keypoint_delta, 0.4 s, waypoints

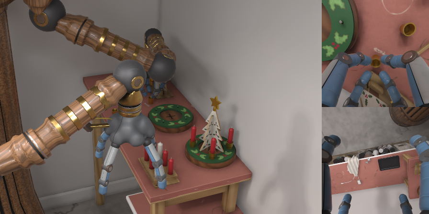R -60 804 1025, 0 100 0, 57 0 82, 195, tips 0 -110 179, 109 0 179, 0 109 179, -109 0 179. L -10 1084 1967, 0 100 0, -93 -1 -37, 37, tips 0 30 177, 26 0 177, 0 -27 177, -27 0 177. Base. Camera 1147, 2 51 86, 100 -3 0

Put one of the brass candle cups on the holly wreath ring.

R500500500500500501500499501 L499532503495501496507500499t500501501i506500502m500495502r496500502 B500500499
